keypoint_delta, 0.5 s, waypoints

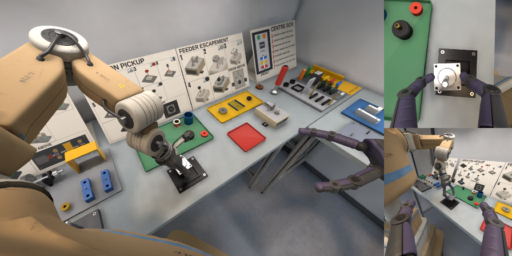R 260 288 186, -93 26 25, 27 5 96, 126, tips 0 -74 146, 0 74 147. L -39 504 284, 29 93 24, 62 0 -78, 49, tips 0 31 146, 0 -34 146. Base. Camera 549, 0 74 68, 100 0 0

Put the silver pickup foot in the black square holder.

R500500500 L513508487493499500521499484t500472491i500539486 B500500500
